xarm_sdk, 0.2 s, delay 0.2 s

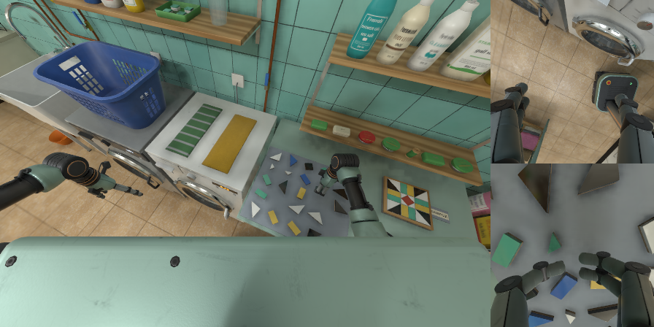R 423 -366 45, -1 0 -100, -87 49 1, 17, tips 0 -18 130, 12 17 131, -12 16 131. L 346 512 157, 0 0 -100, 0 -100 0, 126, tips 0 75 145, 12 -74 147, -12 -74 147. Base. Camera 119 1 801, 50 0 -87, 0 -100 0
right.set_servo_cartesian([423.0, -366.1, 44.5, 179.7, -0.2, -119.1])
right.set_gripper_position(118)
right.move_thumb(0.0, -18.1, 129.8)
right.move_index(11.5, 16.6, 130.8)
right.move_middle(-11.5, 16.4, 130.8)
left.set_servo_cartesian([345.7, 511.7, 156.8, 179.9, 0.1, 0.0])
left.set_gripper_position(850)
left.move_thumb(0.0, 75.1, 145.4)
left.move_index(11.5, -74.1, 146.5)
left.move_middle(-11.5, -74.1, 146.5)
base.move(0.0, 0.0, 0.0)

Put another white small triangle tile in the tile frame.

right.set_servo_cartesian([477.1, -283.2, 42.5, 179.9, -0.1, -110.9])
right.move_thumb(0.0, -18.0, 129.8)
right.move_index(11.5, 16.8, 130.8)
right.move_middle(-11.5, 17.0, 130.9)
left.set_servo_cartesian([345.9, 511.9, 156.5, 179.9, 0.1, 0.0])
base.move(-0.1, 0.0, 0.0)
